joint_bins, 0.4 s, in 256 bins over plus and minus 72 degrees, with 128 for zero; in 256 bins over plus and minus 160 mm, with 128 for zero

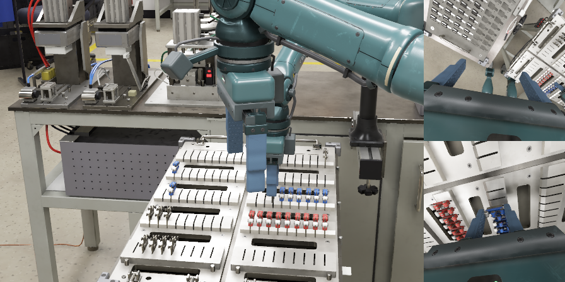R joints 97 66 -125 117 -101 64 72, 370 -303 848, 0 0 -100, -32 -95 0, 39. L joints 101 31 -81 77 -84 106 -133, 530 174 1118, 0 0 -100, 0 -100 0, 110. Torso joints 411. Base. Camera 681 889 1432, -14 -92 -37, -99 16 -2

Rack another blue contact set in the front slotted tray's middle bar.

128 130 128 129 127 128 127 3 128 128 128 128 128 128 128 255 128 128 128 128
